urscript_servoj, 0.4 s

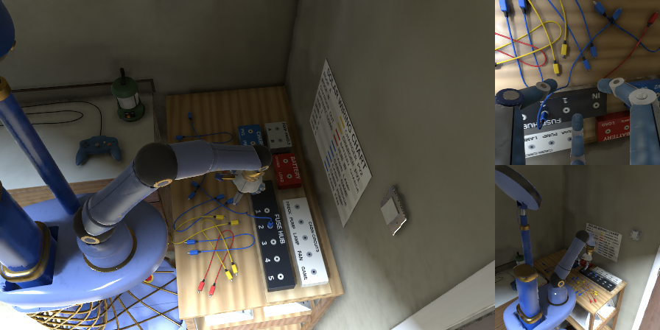R joints 11 31 29 102 -4 56 -39, 480 128 945, -14 17 -98, 56 83 6, 64, tips 0 -40 147, 35 20 146, -35 20 146. Torso joints 531. Base. Camera 350 -536 2098, 12 55 -83, 99 -15 4
servoj([0.1961, 0.5440, 0.5016, 1.7737, -0.0644, 0.9753, -0.6882])
rq_move(140)
set_thumb([0.000, -0.040, 0.147])
set_index([0.035, 0.020, 0.146])
set_middle([-0.035, 0.020, 0.146])
set_torso([0.531])
set_base([0.000, 0.000, 0.0000])

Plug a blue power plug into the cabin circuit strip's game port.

servoj([0.1350, 0.5688, 0.4468, 1.8251, 0.1322, 0.9782, -0.2949])
rq_move(139)
set_base([0.000, 0.000, 0.0001])
